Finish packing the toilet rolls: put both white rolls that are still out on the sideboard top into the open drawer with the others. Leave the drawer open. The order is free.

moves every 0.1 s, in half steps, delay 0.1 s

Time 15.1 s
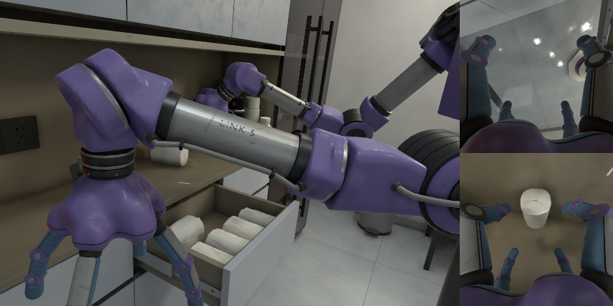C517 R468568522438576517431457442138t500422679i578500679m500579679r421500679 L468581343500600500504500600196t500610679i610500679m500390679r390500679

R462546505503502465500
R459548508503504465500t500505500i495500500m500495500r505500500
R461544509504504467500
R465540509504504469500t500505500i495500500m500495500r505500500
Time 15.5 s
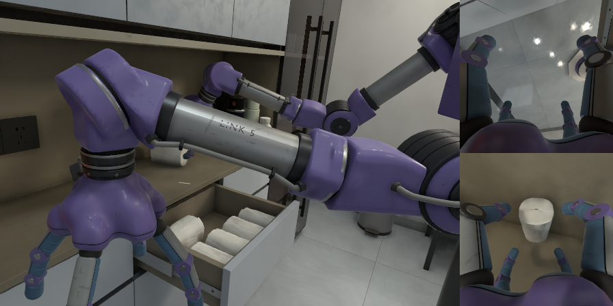C517 R461578524458589520422476443133t500424679i576500679m500577679r423500679 L468581343500600500504500600196t500610679i610500679m500390679r390500679

R471534508505504475500i496500500m500496500r504500500
R475530508503504479500t500503500i497500500
R481524509502504484500t500512500i488500500m500488500r512500500
R485518508502504486500i488500500m500488500r512500500
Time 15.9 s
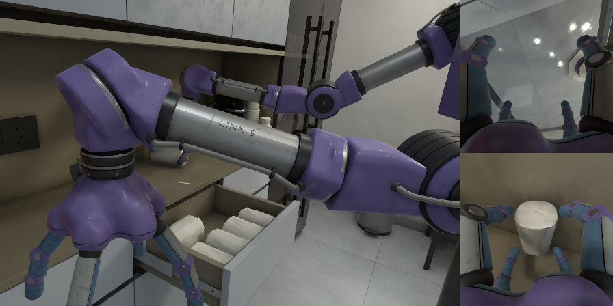C517 R456586525475594522418491444124t500429679i571500679m500572679r428500679 L468581343500600500504500600196t500610679i610500679m500390679r390500679

R492512503t500501500i498500500m500498500r502500500
R496504501502500498500t500504499i493500499m500494499r507500499
Rt500509498i488500498m500489498r512500498
R498500500t500511499i485500498m500486498r515500498
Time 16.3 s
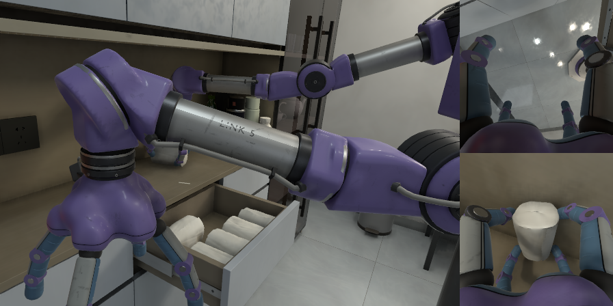C517 R455588526480595523417496445107t500436678i563500678m500563679r437500678 L468581343500600500504500600196t500610679i610500679m500390679r390500679

Rt500509499i487500498m500488498r512500498
Rt500508499i489499498m500489498r510500498
Rt500508499i489499499m500489499r510501499
Rt500508499m499490499r510501499
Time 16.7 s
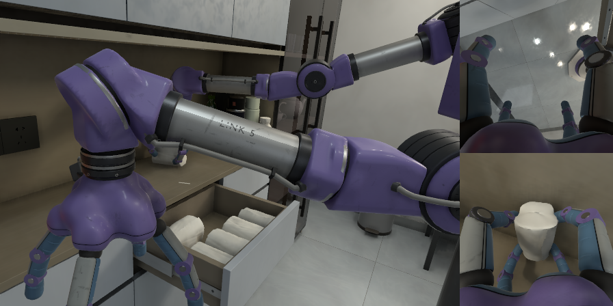C517 R454588526480595523417496445090t500444678i554501677m501554678r446499677 L468581343500600500504500600196t500610679i610500679m500390679r390500679

Rt500508499i490500499m499490499r510501499
Rt500508499i489500498m499490498r510501498
R500498500t500508499i489499498m500490498r510501498
R500494500t500508499i489499498m500490498r510501498
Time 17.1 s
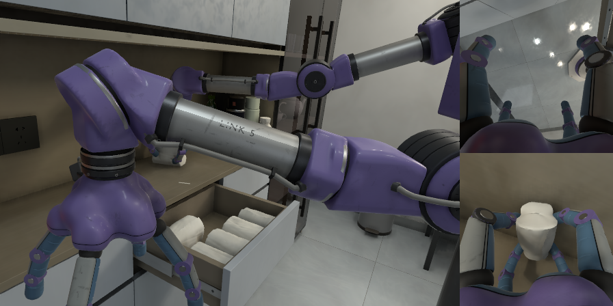C517 R454588526480595523417496445083t500449678i551501678m500551678r450499678 L468581343500600500504500600196t500610679i610500679m500390679r390500679

R502488498i489499498m500489498r510501498
R503480495t500508498i489499497m499489497r510501498
R509474489i489499497m499489497r510501498
R514470482t500508498i489499497m499489497r510501498
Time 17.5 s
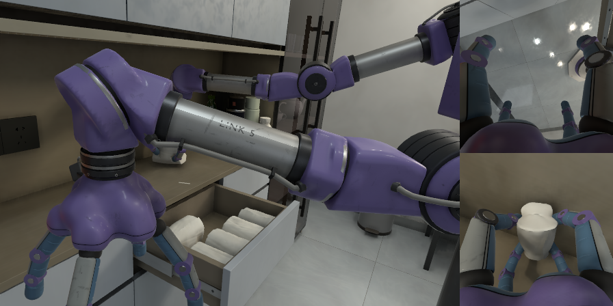C517 R455585525480595523417496445078t500452678i548501678m501549678r452499678 L468581343500600500504500600196t500610679i610500679m500390679r390500679

R512476484
R505488493i489499497m499489497r510501497
hold
Rm499489497
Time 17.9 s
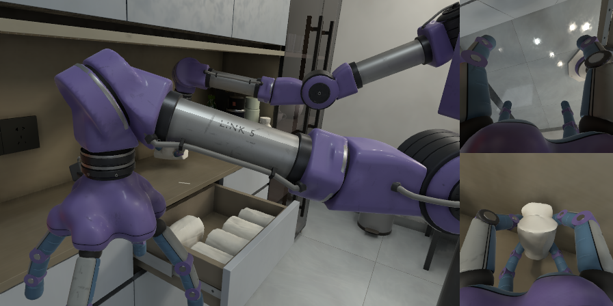C517 R457581523480595523417496445075t500453678i546501678m501547678r454499678 L468581343500600500504500600196t500610679i610500679m500390679r390500679

Rt500507498
hold
R505498493500498500500
R514498482504490499500t500506499
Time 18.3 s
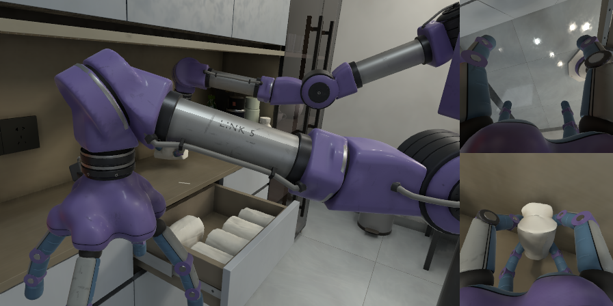C517 R457581523480595523417496445073t500454678i546502678m501547678r455499677 L468581343500600500504500600196t500610679i610500679m500390679r390500679

R528498470506482499500r508501498
R540498456508474499500t500505499i491498498m499491498
R551496446508468499500t500504499i493498499m499493499r505501499
R558496437510464499500t500503499i495498499m499496499r504502499
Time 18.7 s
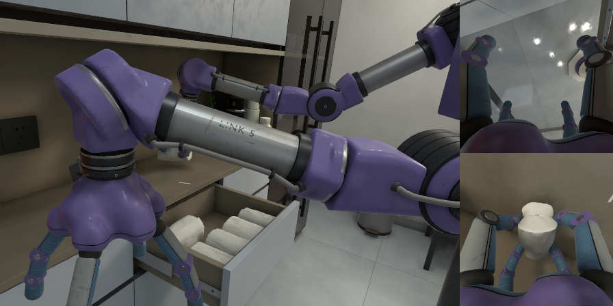C517 R463580516477594525426499433072t500454678i545502678m501546678r455498678 L468581343500600500504500600196t500610679i610500679m500390679r390500679

R562494437510462499500t500502500i497498500m499497500r502502500
R562494435510462497500t500502500
R560494437510462497500t500502500i497498500m499497500r502501500
R560496437508462497500i497498499m499497499
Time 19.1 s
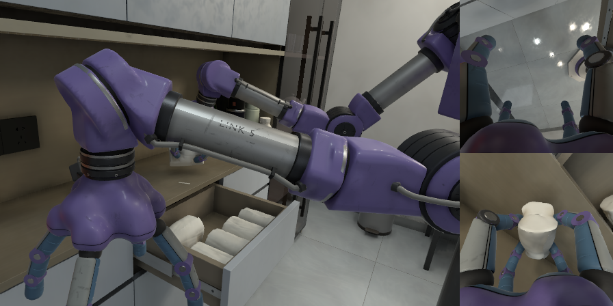C517 R476579503470592524446505416078t500452679i548502679m501549679r452499679 L468581343500600500504500600196t500610679i610500679m500390679r390500679

R560498435507462495500t500503499r502501499
R560500435509462495500t500503499
R558504435509460495500
R558510437507460493500
